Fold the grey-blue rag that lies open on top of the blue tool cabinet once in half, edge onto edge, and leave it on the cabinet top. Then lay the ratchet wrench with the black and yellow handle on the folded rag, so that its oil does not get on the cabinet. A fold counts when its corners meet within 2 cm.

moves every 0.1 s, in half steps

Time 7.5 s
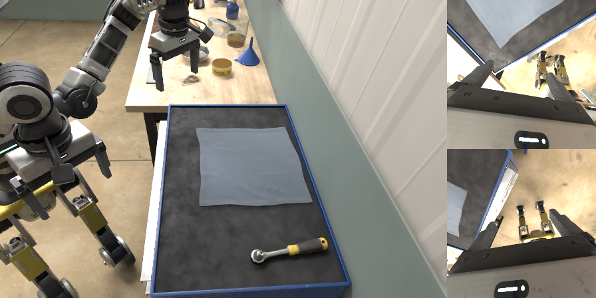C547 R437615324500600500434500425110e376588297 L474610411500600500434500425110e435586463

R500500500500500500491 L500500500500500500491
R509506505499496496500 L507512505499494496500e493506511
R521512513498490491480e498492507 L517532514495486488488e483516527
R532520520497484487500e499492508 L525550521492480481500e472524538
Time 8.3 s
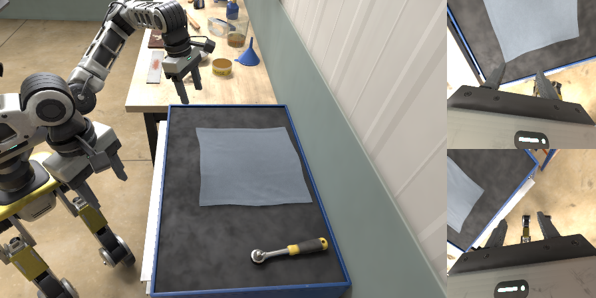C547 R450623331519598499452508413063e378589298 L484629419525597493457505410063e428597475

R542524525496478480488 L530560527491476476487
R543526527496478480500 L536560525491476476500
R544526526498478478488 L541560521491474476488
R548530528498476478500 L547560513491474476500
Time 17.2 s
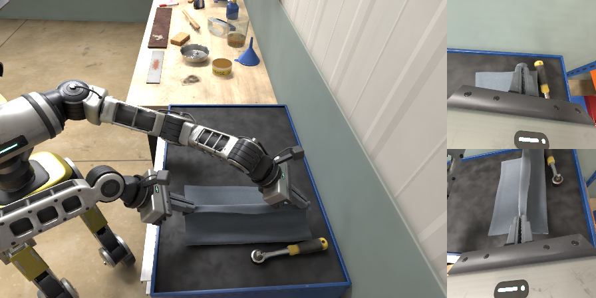C547 R487655344573565520525501403003e387614291 L557655348574567490487499401003e473646403

R497516531 L498520533
L500508513
hold
hold
R500500500
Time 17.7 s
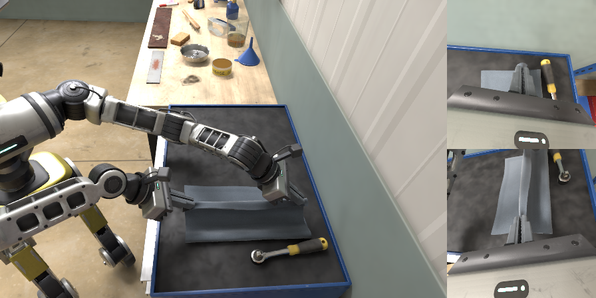C547 R487656347573565520526501403003e389615293 L556656351573568491488499401003e473648406

R498504510502500499500 L500504510500500503500
R497514531500498497500 L500514528501498507500
R498522548499496496500 L501522543502496509500
R499524552501494494500 L501528548502496509500
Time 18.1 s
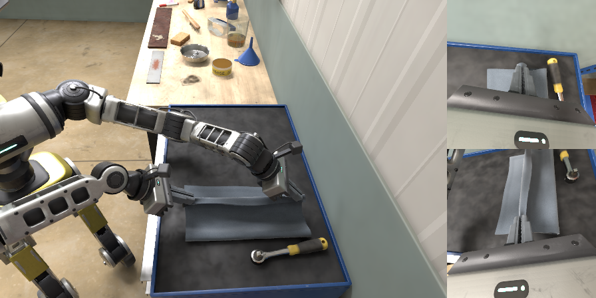C547 R486659353574564521528500404003e390616296 L556659356570571492490500401003e473649409

R497526547502494496500 L500528544501496507500
R496526537 L499526534501498504500
R497526528500498497500 L500526526501498504500
R499528524 L502528522
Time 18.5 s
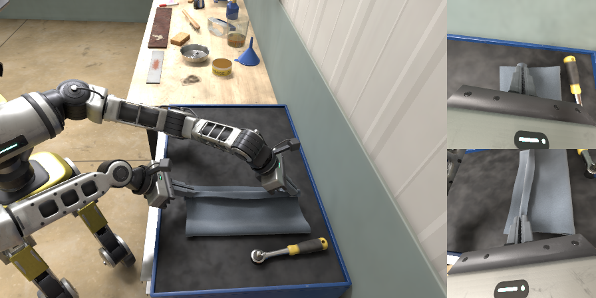C547 R486665362575561524530500405003e393619299 L556665364567574494492500400003e472651415

R500522518500498500540 L501522517501500502540
R498510510500498500540 L502510509501500502540
R497502503500500500540 L501502502500500500540
R500500497500500500514
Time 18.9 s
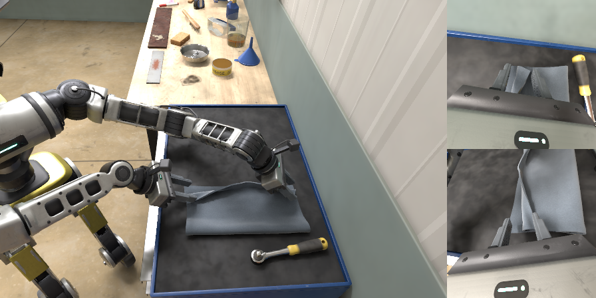C547 R486668364575561524531500405043e394621301 L557668367566575495492500400044e472653417

hold
hold
hold
hold
R498498523 L498496523
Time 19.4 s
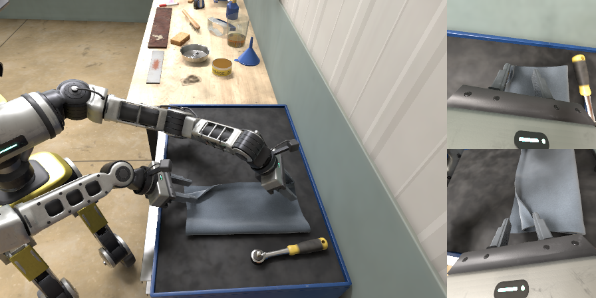C547 R486668364575561525531500405046e394621301 L556668367566575494492500400046e472653417

R497492544 L497490544
R500472547 L500474547
R497452531 L500454531
R485438504500502500500 L495442504500498500500
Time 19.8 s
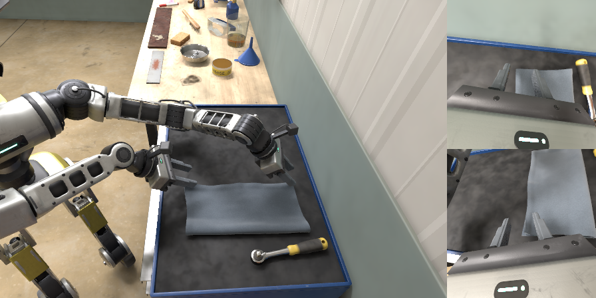C547 R485660373575561524531500405046e396618306 L556660375567574495492500400046e472651423

R471436480500504500500 L491444476500494500504
R450450455500508500500 L487464449499492498500e507480455
R432466439501510502500 L481484433499490498500e504486448
R424474433501510502500 L479494427497490500500e502490439
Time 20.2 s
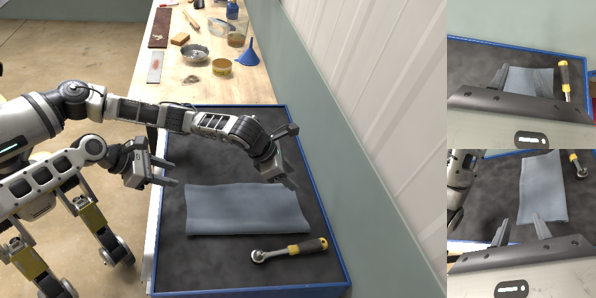C547 R473650362576561520525500403046e389609296 L553654364567574498498499400050e474647414

R423478431500510500500 L479496424497490500500e496494436
R423480431500512500500 L479498424499490498500e495490434
R423478431498512501500 L479498424497490497503
R423478431498510501500 L480496426497490497500
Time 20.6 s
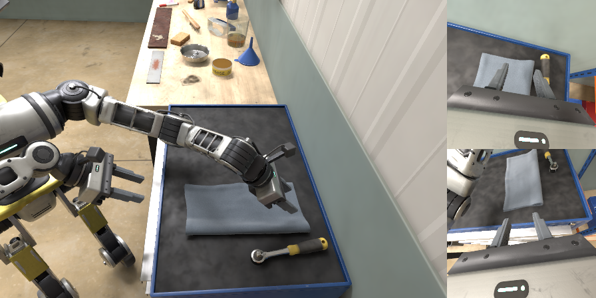C547 R455645347578561513517500401046e375604281 L548653347568573502506497400053e473645400

R423478431501510502500 L479496427499490498497
R422478430501512502500 L478496425499490498500
R423478431498512501500e410484457 L479498427496490498500
R428480437498510501500e411488464 L483508431496490498500
